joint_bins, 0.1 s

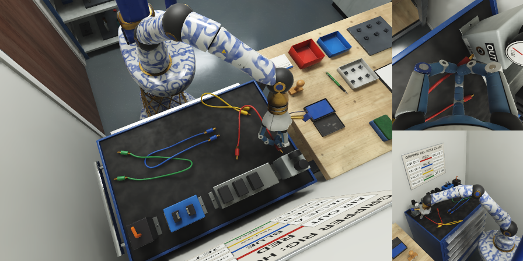R joints -12 40 29 73 -45 52 115, 665 264 39, 50 -2 -87, 42 -87 26, 2, tips 0 -9 134, 7 4 129, -7 8 135. Torso joints 489. Base. Camera 767 -82 786, -33 13 -94, 40 92 -1

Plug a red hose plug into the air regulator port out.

128 128 128 128 128 128 128 0 128 128 128 128 128 128 128 128 128 128 128 128 128
